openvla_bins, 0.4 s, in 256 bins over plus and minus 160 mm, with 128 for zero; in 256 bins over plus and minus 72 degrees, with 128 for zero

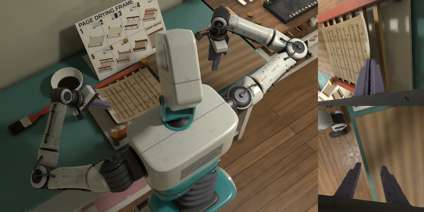R 232 -185 1579, 2 55 84, -20 -82 54, 46. L -227 0 1587, 53 14 84, -65 71 29, 2. Base. Camera 1438, -2 -55 -84

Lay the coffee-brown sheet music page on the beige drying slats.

128 128 128 128 128 128 91 119 141 137 128 128 128 0 128 128 128
